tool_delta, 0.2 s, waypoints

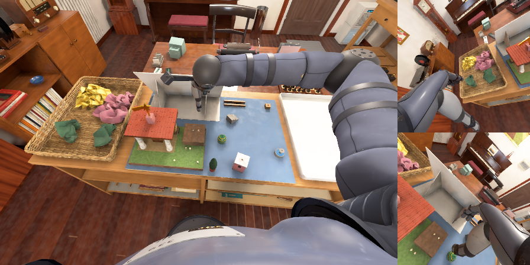R -4 427 435, 0 100 0, -10 0 100, 66, tips 15 6 124, 24 87 125, 6 87 125, -10 40 66, -21 39 59. L -523 251 178, 0 100 0, 20 0 -98, 96, tips 15 12 123, 21 -106 124, 4 -106 125, -13 -107 122, -28 -104 102. Base. Head -11 56. Camera 715, 0 83 56, 100 0 0

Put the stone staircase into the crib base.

R456506519500500490500t500500500i500500500m500500500r500500500l500500500 L500500500 B500500500
